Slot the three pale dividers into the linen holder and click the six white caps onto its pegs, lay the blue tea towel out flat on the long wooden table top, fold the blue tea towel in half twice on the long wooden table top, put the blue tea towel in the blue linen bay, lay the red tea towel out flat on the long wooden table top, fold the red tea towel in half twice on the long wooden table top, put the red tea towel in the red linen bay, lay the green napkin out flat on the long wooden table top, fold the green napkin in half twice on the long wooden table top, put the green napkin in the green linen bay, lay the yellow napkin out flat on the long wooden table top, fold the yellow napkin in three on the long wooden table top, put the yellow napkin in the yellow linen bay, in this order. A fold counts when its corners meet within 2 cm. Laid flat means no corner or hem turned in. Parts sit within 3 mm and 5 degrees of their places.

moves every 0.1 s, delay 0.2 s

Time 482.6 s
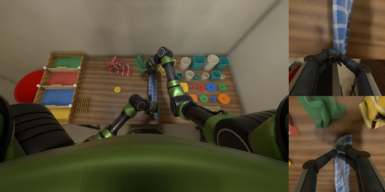C569 R512695376496600500600504501000t500492643i512509646m488508645e546639291 L512696297509600500600491499000t500508644i512493645m488492645e429648235 E500569

R502490499
hold
L500497499
hold
L500499499
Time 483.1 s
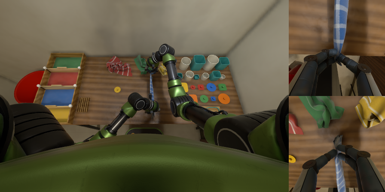C569 R513690376495600500600505499000t500492643i512509646m488508645e546639290 L512690297510599500599490499000t500508644i512493645m488492645e430648235 E500569

hold
hold
hold
hold
hold
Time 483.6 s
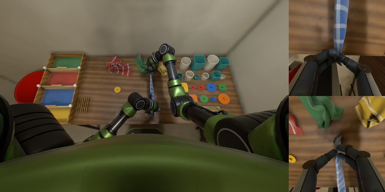C569 R513689376495600500600505499000t500492643i512509646m488508645e546639290 L512689297510599500599490499000t500508644i512493645m488492645e430648235 E500569

hold
B497501500
B488507500
B474514499
B463520499
B460522499
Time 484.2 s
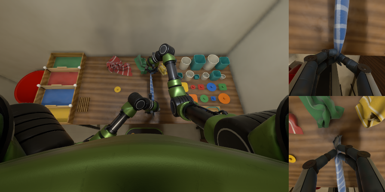C569 R512690375495600499600505499000t500492643i512509646m488508645e545639288 L511690296510600500599490499000t500508644i512493645m488492645e429648233 E500569

B466519500
B480511500
hold
L505502509499500500500
L505502507
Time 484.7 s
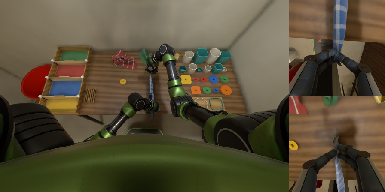C569 R511692375496600501600504501000t500492643i512509646m488508645e548642293 L512692296511599501599489500000t500508644i512493645m488492645e432651235 E500569

hold
hold
hold
hold
hold
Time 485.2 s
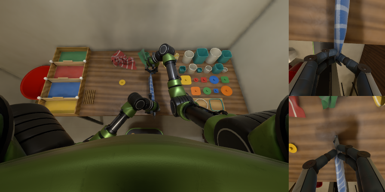C569 R515695376495600499600505501000t500492643i512509646m488508645e549644290 L515694297511599500599489500000t500508644i512493645m488492645e433652233 E500569

hold
hold
hold
hold
hold
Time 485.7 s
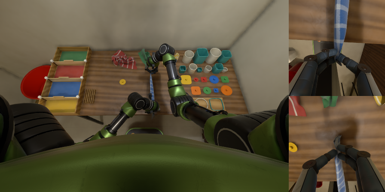C569 R508695376495600499600505501000t500492643i512509646m488508645e543644291 L509695298511599500599489500000t500508644i512493645m488492645e427653234 E500569

hold
hold
hold
hold
hold
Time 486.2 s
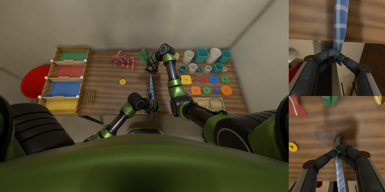C569 R508695376495600500600505501000t500492643i512509646m488508645e543644291 L509695297511599500599489500000t500508644i512493645m488492645e427653234 E500569

hold
hold
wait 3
R498500500 L498501500
R495502501 L495503500
R490505502500500499500 L491506502
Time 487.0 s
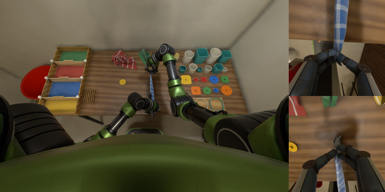C569 R508695376495600500600505501000t500492643i512509646m488508645e543644291 L508695297511599500599489500000t500508644i512493645m488492645e427653234 E500569

R486508503 L487509503
R482511503500500498500 L484512503
R480512503501500498500 L481514502500499500500
R479514502501500498500 L480515501
R480515501501500497500 L479516500
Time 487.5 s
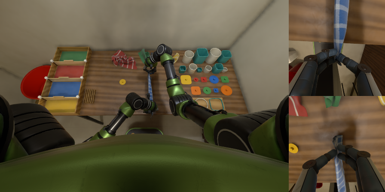C569 R504697377496600499600504501000t500492643i512509646m488508645e541643293 L505697298511599500599489500000t500508644i512493645m488492645e426652232 E500569

R480515499 L480516499500500499500
R480515499500500497500 L480517499
R480516499500500497500 L480516500
R481517499500500497500 L479517499
R481517499501500497500 L479517499
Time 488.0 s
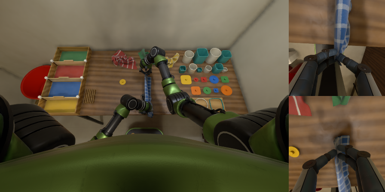C569 R497703378500600500600500501000t500492643i512509646m488508645e537641295 L497703299512599500599488501000t500508644i512493645m488492645e426651227 E500569

R481517499501500497500 L480518499500500499500
R481518498 L482519499
R482518498500500497500 L483520499
R482518498 L483520500
R483519498500500497500 L483520500
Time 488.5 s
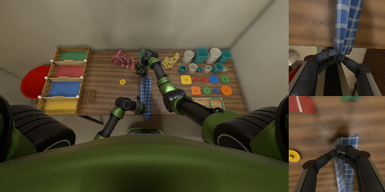C569 R489710378504600500600496501000t500492643i512509646m488508645e533639297 L489710299513599500599487501000t500508644i512493645m488492645e427650222 E500569

R484518498 L484519499500500499500
R485516498501500497500 L485517498
R488512498 L488514498
R491509499 L491510498
L495506498
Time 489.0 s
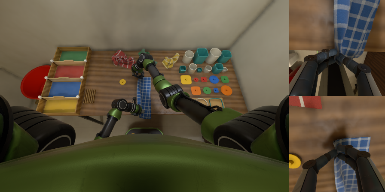C569 R483717377508600500600492501000t500492643i512509646m488508645e528635301 L483718299514599500599486501000t500508644i512493645m488492645e429649219 E500569

hold
R500500499500500500500
hold
hold
hold
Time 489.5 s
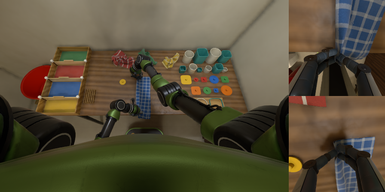C569 R480720377509600500600491501000t500492643i512509646m488508645e526633303 L481721299514599500599486501000t500508644i512493645m488492645e431649218 E500569

R499500499t500501500i500501500m500499500 Lt500499500i500499500m500501500
Rt500494501i500505500m500505500 L499500499t500506501i500494501m500495501
R498500500t500488502i500510501m500511501 L498499499t500513501i500488501m500488501
R497500500t500487502i500511501m500513501 L496499499t500514501i500487501m500487501
R496500500t500491501 L496499499t500510501
R495500499 L495500500
R493499499 L494500500
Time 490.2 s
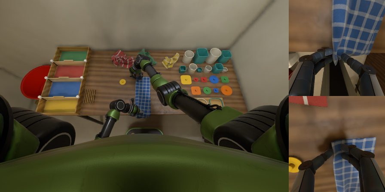C569 R479720378509600500600491501020t500481645i512518646m488518646e525632304 L480721298514599500599486500022t500520645i512481646m488481647e431649218 E500569

R490499498 L491500500
R487500498 L488500500
R484499497 L486499500
R485494496500501500500 L486497500
R489487496501502501500 L487494500500500501500
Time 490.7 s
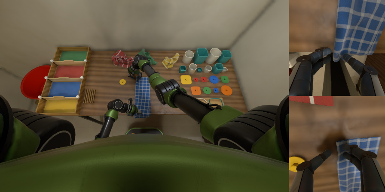C569 R476721377509600500600491501026t500478646i512521647m488521647e523630305 L477721299514599500599486501027t500523645i512478646m488478647e432649217 E500569

R496479494502503502500 L491487501500500502500
R502471493503504502500 L497480503501500504500
R506466491503505502500 L504474504501500506500
R511464491503507502500 L511473504500500506500
R522468488502509503500 L520478505500500506500
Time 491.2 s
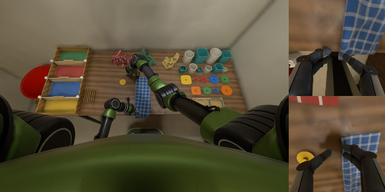C569 R473714376508600502600492497026t500478646i512521647m488521647e524634301 L473717299512599500599488501028t500523645i512478646m488478647e435649215 E500569

R535472485502511503500 L529485505500500506500
R549475482502512503500 L538492505500500505500
R558477481503514503500 L542497504500500505500
R563477480503515503500 L538499503500500504500
R565478479502515503500 L531499501500500503500
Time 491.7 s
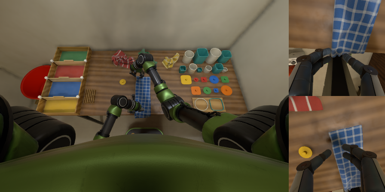C569 R484703371504600505599497484026t500478646i512521647m488521647e532644288 L481710302504600500600496501028t500523645i512478646m488478647e430650221 E500569

R565478480502515503500 L520499500
R565479480502515502500
R565480480502515502500
R565480479502514502500
R565482477502514502500
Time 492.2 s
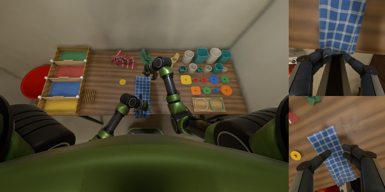C569 R508694364501600508594502465026t500478646i512521647m488521647e544651272 L491710303500600500600500501028t500523645i512478646m488478647e428652229 E500569

R565483475502514501500
R564486475502514501500
R563487475502514501500
R563487474502513501500
R563487473502513501500
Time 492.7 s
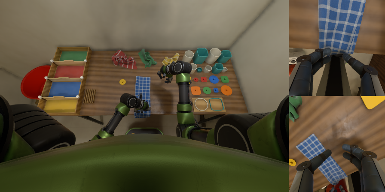C569 R533688356499599511585506448026t500478646i512521647m488521647e550654258 L491710303500600500600500501028t500523645i512478646m488478647e428652229 E500569

R564487473501513500500
R563488474501513500500
R555490478501511500500
R544492482501509500500
R528495488501506500500
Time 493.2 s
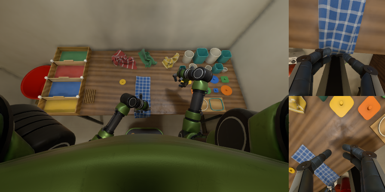C569 R558683346500599513575509434026t500478646i512521647m488521647e550655248 L491710303500600500600500501028t500523645i512478646m488478647e428652229 E500569

hold
hold
hold
hold
R500499499
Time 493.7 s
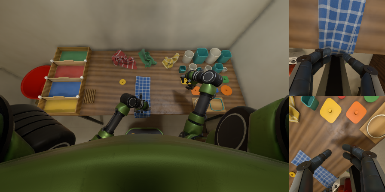C569 R567682343500599514570510429026t500478646i512521647m488521647e549655246 L491710303500600500600500501028t500523645i512478646m488478647e428652229 E500569

Lt500504500i500496500m500496500
L503503500500500501500
L508508501500500502500
L513514502500500503500
L518518503500500503500t500501500
L520521503500500503500
L521521502500500503500
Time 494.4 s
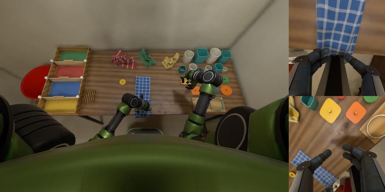C569 R567681343500599514570510429026t500478646i512521647m488521647e549655246 L493712303499600500600501501035t500527645i512475646m488474647e428652231 E500569

L517519501501500503500
L512516500
L507513499
L503510499
L501508499500500500500
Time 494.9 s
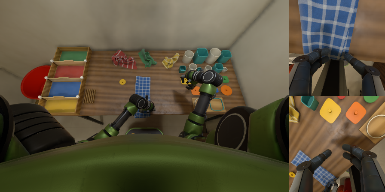C569 R567681343500599514570510429026t500478646i512521647m488521647e549655246 L499720304494600500600506501036t500527646i512474646m488474647e431654238 E500569

L500505499
L500503499
hold
hold
hold
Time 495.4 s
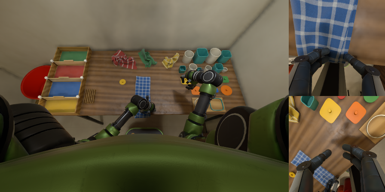C569 R567681343500599514570510429026t500478646i512521647m488521647e549655246 L500723304494600500600506501036t500527645i512474646m488474647e431654238 E500569

Lt500496500i500504500m500505500
L500500499t500495500i500505500
L501500499500500501500m500506500
L502500499500500502500t500495500i500505500m500506500
L503500499t500495500i500505500
L503501499500500502500t500498499i500502499m500502499
L503501499500500502500t500494498i500504499m500505498
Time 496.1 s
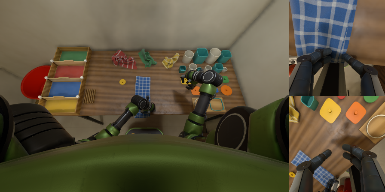C569 R567681343500599514570510429026t500478646i512521647m488521647e549655246 L501723304493600500600507501025t500522645i512479646m488480647e432654239 E500569

L503501499500500502500i500504499
hold
Lm500502500
Lt500499500
hold
